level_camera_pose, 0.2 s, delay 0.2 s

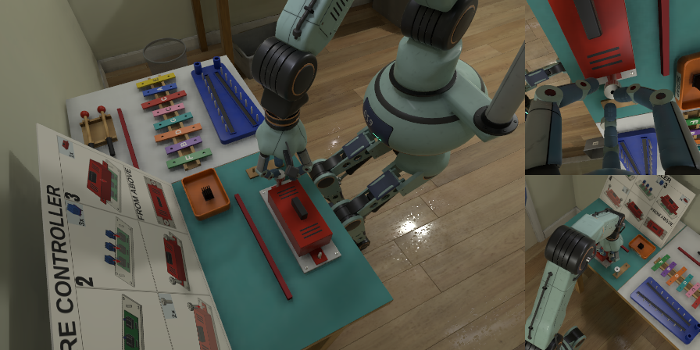R 28 548 411, 0 100 0, -93 0 36, 25, tips 0 -28 146, 7 6 139, -23 9 146. Camera 1420, -1 81 59, 100 1 0
R507637353500600500407500536025t500500500i500500500m500500500

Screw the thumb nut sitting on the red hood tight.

R507638352500600500406500535056t500499501i540518510m498505501
